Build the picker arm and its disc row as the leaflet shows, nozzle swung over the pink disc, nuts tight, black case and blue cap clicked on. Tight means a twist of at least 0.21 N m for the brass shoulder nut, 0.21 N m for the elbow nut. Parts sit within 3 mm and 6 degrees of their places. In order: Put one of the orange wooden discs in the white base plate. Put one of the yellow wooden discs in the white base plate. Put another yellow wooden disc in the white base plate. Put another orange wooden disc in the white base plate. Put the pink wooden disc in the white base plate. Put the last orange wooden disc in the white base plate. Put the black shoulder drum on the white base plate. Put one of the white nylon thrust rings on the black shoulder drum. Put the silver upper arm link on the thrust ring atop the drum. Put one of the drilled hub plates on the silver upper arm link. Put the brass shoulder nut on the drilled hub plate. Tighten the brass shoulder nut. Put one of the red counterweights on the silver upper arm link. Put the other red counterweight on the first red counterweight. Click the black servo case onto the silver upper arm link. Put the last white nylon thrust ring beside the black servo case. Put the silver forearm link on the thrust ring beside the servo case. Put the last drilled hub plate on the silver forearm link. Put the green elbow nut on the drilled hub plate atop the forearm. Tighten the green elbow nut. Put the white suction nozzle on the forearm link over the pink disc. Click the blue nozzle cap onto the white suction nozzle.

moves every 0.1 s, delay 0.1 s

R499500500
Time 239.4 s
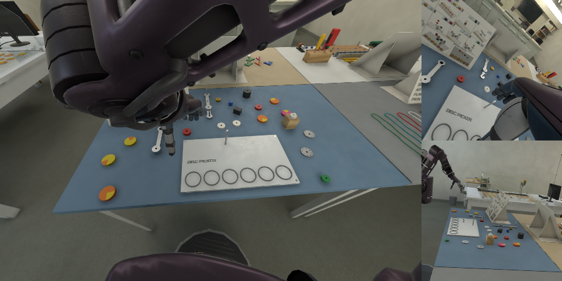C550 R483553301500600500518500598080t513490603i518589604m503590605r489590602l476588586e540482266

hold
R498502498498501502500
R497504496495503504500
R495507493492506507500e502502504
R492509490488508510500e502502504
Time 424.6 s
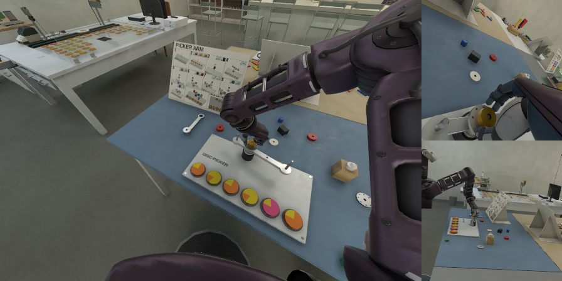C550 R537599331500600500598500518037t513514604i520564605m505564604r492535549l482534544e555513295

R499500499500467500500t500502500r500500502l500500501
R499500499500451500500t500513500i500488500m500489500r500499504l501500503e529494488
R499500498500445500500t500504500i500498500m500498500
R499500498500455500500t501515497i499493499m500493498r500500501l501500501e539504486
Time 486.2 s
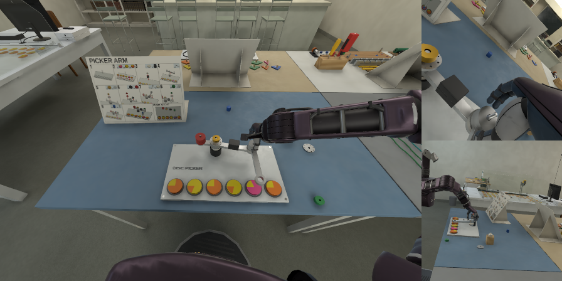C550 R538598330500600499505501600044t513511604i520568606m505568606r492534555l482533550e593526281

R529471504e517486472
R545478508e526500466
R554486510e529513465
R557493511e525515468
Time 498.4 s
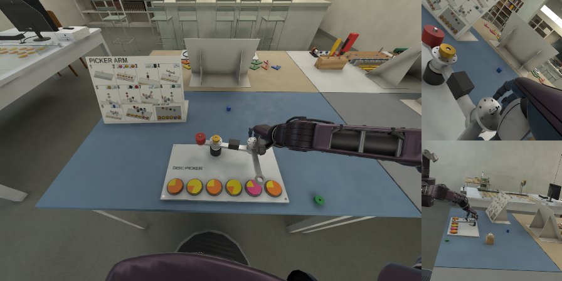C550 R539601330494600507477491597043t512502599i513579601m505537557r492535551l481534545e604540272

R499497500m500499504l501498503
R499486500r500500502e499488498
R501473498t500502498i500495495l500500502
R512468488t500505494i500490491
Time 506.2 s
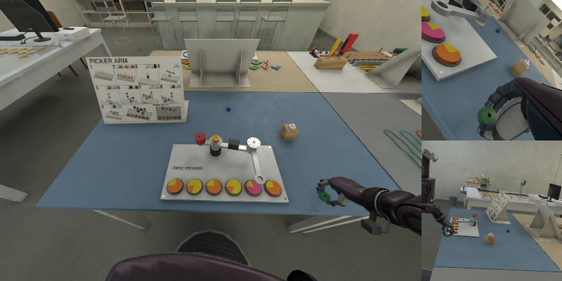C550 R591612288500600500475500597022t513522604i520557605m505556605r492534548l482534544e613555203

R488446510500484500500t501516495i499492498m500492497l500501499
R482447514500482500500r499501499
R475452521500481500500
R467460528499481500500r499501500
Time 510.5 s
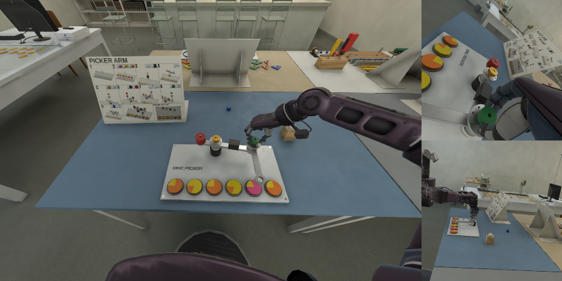C550 R538594330499600500407500537022t512522604i520557605m505556605r491536547l482535543e604545274

R499500499500544500500
R498501499500545500500
R498501499500547500500e495502507
R498500500500551500500e489501516
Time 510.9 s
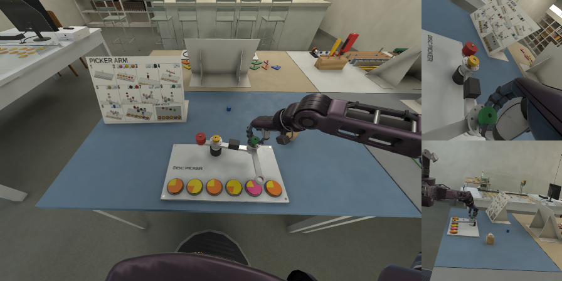C550 R538594330500600500440500580022t511522604i520556605m505556605r491536547l482535543e605541271

R498500500500556500500t504515496m500491497e481490525
R498500500500557500500e467471533
R497501500500557499500e454454536
R497501500500558499500e439440534
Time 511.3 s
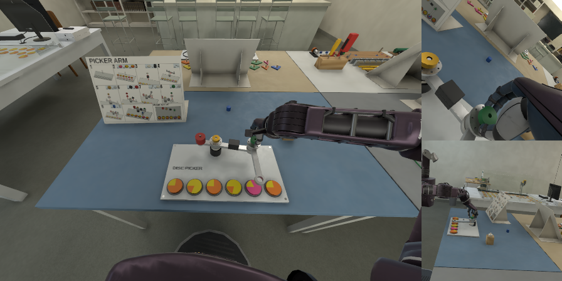C550 R538594330499600500510501600022t511522604i520556605m505556605r491536547l482535543e597537280

R498500500499559499500e429441528
R499500500499559499500e427450520
R499500500499558498500e429464515
R499500500499558498500e432475510
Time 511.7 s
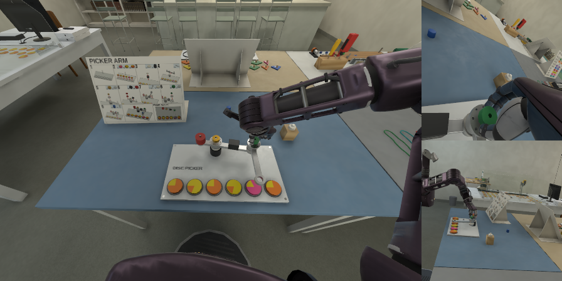C550 R538594330499600500579501561022t511522604i520556605m505556605r491536547l482535543e572515291

R499500500500555499500t503512497i500494498m500494498e444487507
R499499500500536500500t501504499i500498499m500498499
Rt500499500i500501500m500501500
Rt500497500i499503500m500503500
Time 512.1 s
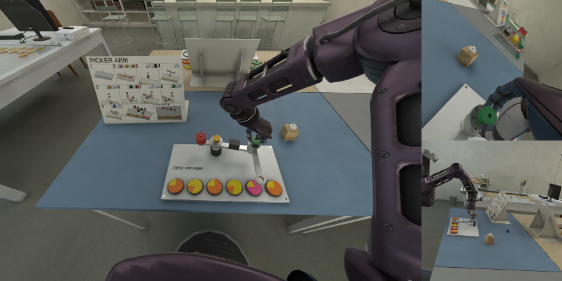C550 R539594330500600501600500496023t511521604i520556605m505557605r491536547l482535543e551508293

R499501499500497500500t500496500i500506500m500505500
R499501499500479500500t501496500m500506500r500500501l500500502e502492495
R499500499500460500500t502497500m500504500r500498505l500499502
R499499498499449500500r500499504l501498505e530493488
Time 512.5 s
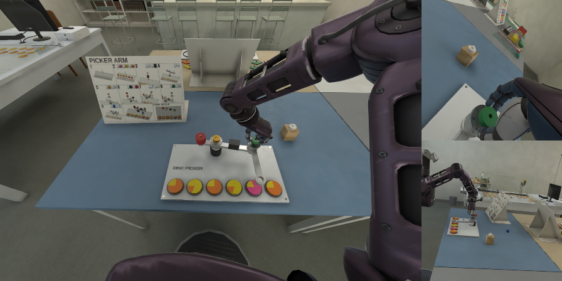C550 R538594330500600500600500505032t511517604i520561605m505561605r491536547l482535543e551507293

R499499498500447500500l500499503e547504488
R499500499500446500500r500500502e552508486
R499500500500445501500l500500501e560518483
R498500499500445501500r500500502e570534479
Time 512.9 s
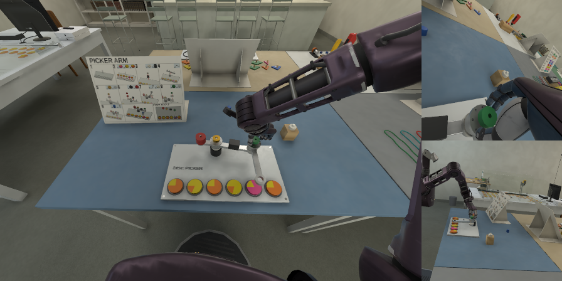C550 R538594330500600500571500570035t512515604i520563605m505563605r491534552l481533547e566507288

R499500499501446501500l501500501e571548475
R501500500501447500500r500500502l501500501e558540471
R501499500501448500500l500500501e542530471
R499499500500452500500l500500501
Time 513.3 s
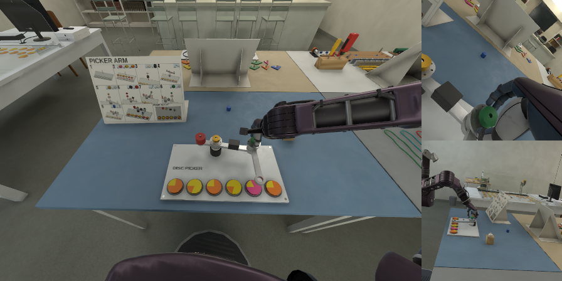C550 R538594330500600500502500600035t512515604i520563605m505563605r491534554l482533548e592521279

R499500500500456500500r500500501l500500501
R499500501500460501500e506501492
R499499501500463501500e508513496
R500499501500464500500e510528500
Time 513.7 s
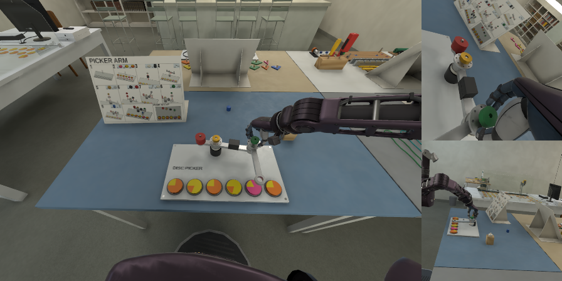C550 R538594330501600500447501585035t512515604i520563605m505563605r491534555l482533549e599524272

R500500500500462500500
R499500500500456500500
R499500500500452500500
R498500500500448500500
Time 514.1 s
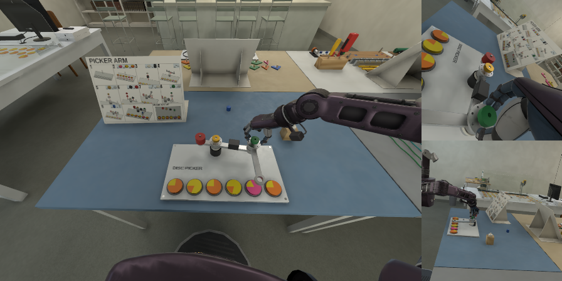C550 R538594330501600500408501539035t512515604i520563605m505563605r491534555l482533549e602536274

R498500499500447501500t500505500i500494500m500493500e477515530
R498500499500445501500i500491500m500491500e470503532
R498500499500450500500i500497500m500496500e465487531
R498500500500469499500t500504500i500502500
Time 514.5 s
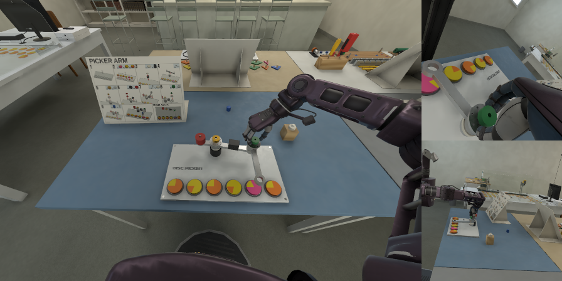C550 R538594330499600500406499467027t512518604i520558605m505558605r491534555l482533549e593543285

R500499500t500503500i499500500m500499500e489489507
R500499499501498499500t500510498i499495500m500495499r500500499l501500499e498495501
Rt501516495i499491498m500492497r500500497l501500498
Rt501511497i500494499m500494498
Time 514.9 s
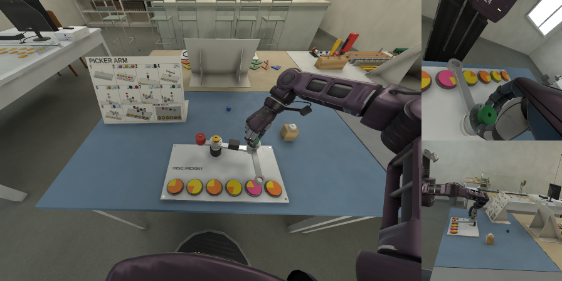C550 R538594330499600500418500442024t513520605i520558605m505557605r491534555l482533549e587538290

Rt501512497i500493499m500493498l501500498
R499499499500513500500r500500498l500500498
R499499499500534500500t500512497r500500498e521495481
R500499499500549500500r500500498l500500498
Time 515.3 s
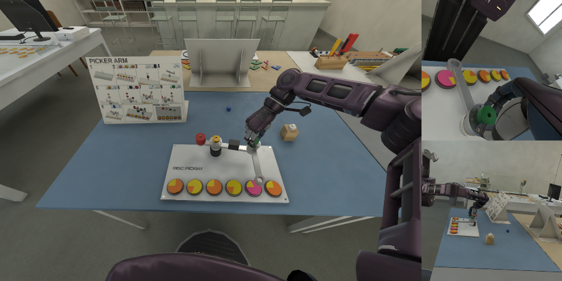C550 R538594330500600500415500447022t513521604i521556605m505556605r491534552l483533547e588539289

R500499499500554500500t501514496r500500498e526483469
R499499500500554500500t502515496i498493498m500492497r500500498l500501498
R499499500501555500500t503517495i498492497m500491496r500501498e508463475
R499499500501547500500r500501498
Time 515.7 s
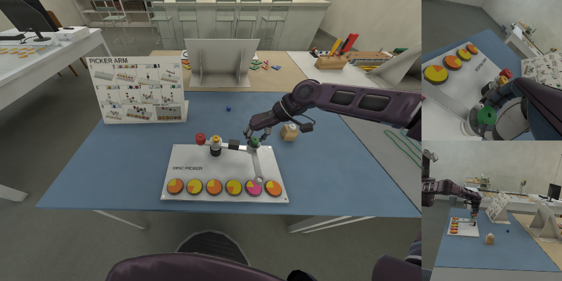C550 R538594330501600500401501516022t512521604i520556606m505556605r492534550l482533545e598532278

R498499499500533500500l500501499
R498499500500524500500r500501499
R499499499500522500500e482470500
R499499499500522500500e489482499
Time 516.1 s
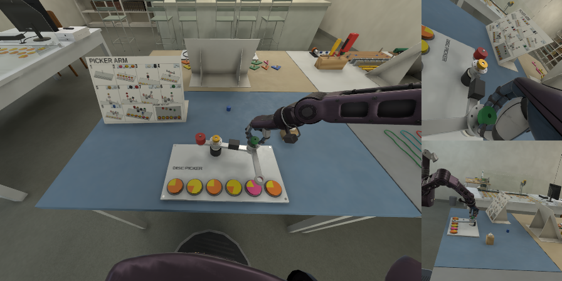C550 R538594330500600500423500563022t513521604i520556605m505555605r492535548l482535543e593516274

R499499498499523500500e500498498
R498499499500526500500e512515498
R498499500500530500500e517528501
R499499500501534500500e516532504
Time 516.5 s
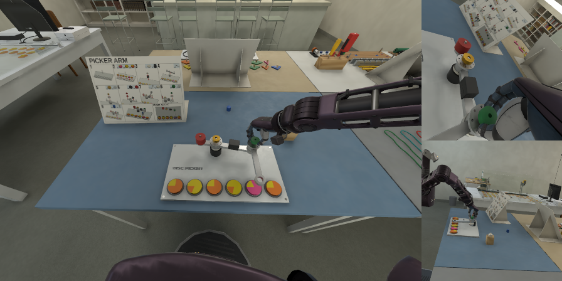C550 R538594330500600499447501585022t512521604i520556605m505556605r492536548l482535543e593514273

R499499500501541500500e503528513
R499499500500549500500
R498499500500554500500e471497529
R498499500500555499500e454479531
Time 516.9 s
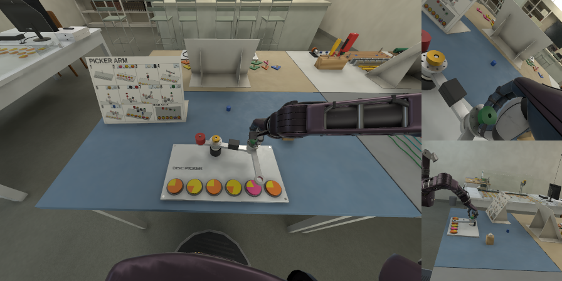C550 R538594330500600500490500600022t512521604i520556605m505556605r492536548l482535543e594524278

R498499500500555499500e440464527
R499499499500556499500t505517495m499490497r500501499e430459521
R499498500500556499500e437473517
R499498500499556499500e445486514
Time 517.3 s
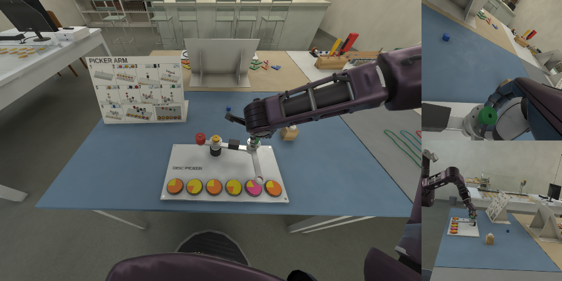C550 R538594330499600500569501573022t512521604i520556605m505556605r492536547l482535543e572512289

R499499500499555499500e451493512
R498499500500552499500t502513497i499494499m500493498e458498510
R498498500500534500500t500505499i500498499m500498499
R498498500t500499500i500501500m500501500e490500502
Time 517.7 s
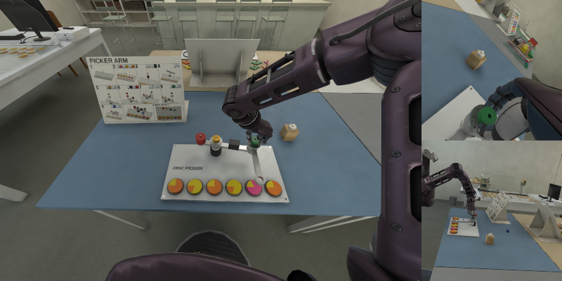C550 R539594330500600501600500506022t513521604i520555605m504555605r492536547l482535543e553508293

R499499499499503500500t500497500i500503500m500503500
R498499499499497500500t501495500i500506500m500505500
R498500499499479500500t500495500i500506500m500507499r500498502l500500501
R499500499500459500500t500497500m501504499r500499502l500498505
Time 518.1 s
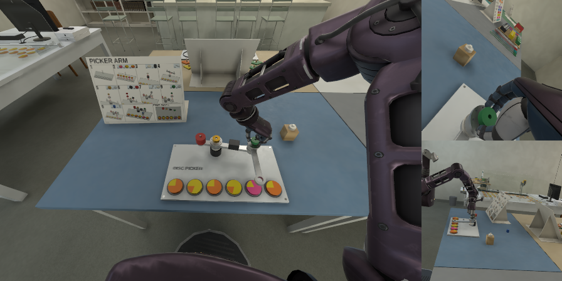C550 R538594330500600501600500493026t513519604i520558605m504558606r492536547l482535543e550508293

R499500498500448500500m501502500r500498506l500499503e529492487
R499500497500446500500r500499503l501498503e545503488
R499499499500447500500l501499502e552509486
R499500500500447500500r500500502l501499502e561520484
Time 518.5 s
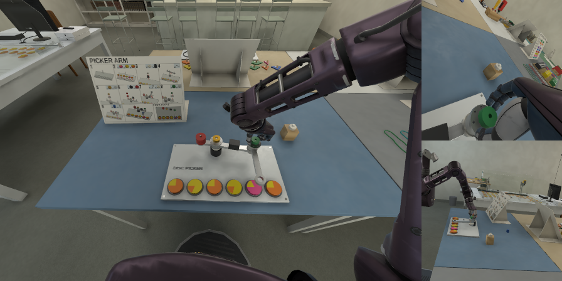C550 R538594330500600500583500557035t513515604i520563605m505563605r492534552l482533547e561506289

R498500500500446501500e570535480
R499500499500446501500l500500501e572546474
R501499500501446500500r500500502l500500501e559540470
R501500500501447500500e543531471
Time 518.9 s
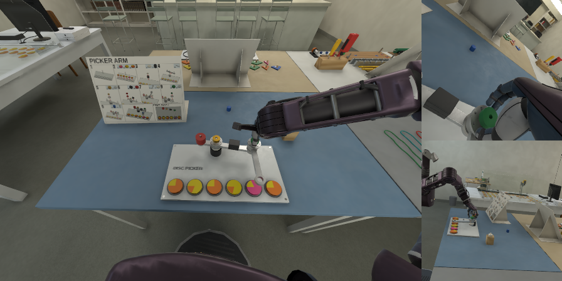C550 R538594330500600499521501598035t513515604i520563605m505563605r492534553l482532549e587518282

R500500500500452500500
R499500500500456501500l500501501
R499499500500461501500
R500499501500463501500e508514496
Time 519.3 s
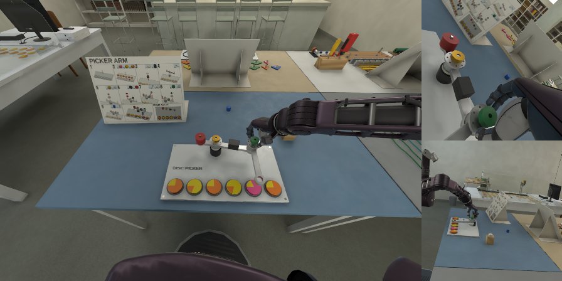C550 R538594330501600500460501591035t513515604i520563605m505563605r492534555l482532549e599525273

R500499501500464500500e510529500
R500500500500462500500
R499500500500457500500
R498500500500452500500
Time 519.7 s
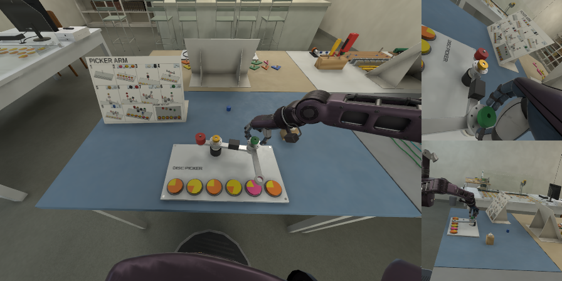C550 R538594330501600500415501553035t513515604i520563605m505563605r492534555l482533550e602533273

R498500500500448500500
R498500500500446500500t500505500i500496500m500495500e477514529
R498500499500446500500e470503532
R498500499500450500500m500495500e466486529
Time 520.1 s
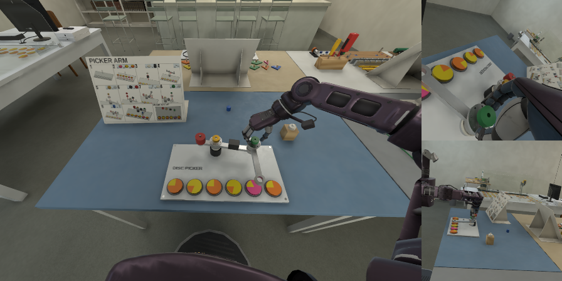C550 R538594330500600500401500485033t513516604i520562605m505562605r492534555l482533550e596542282

R499500499500469500500t500504500i500497500m500495500
Ri500497500m500495500e489491508
Rt500499500i500496500
Rt500504499i500499500m500498499
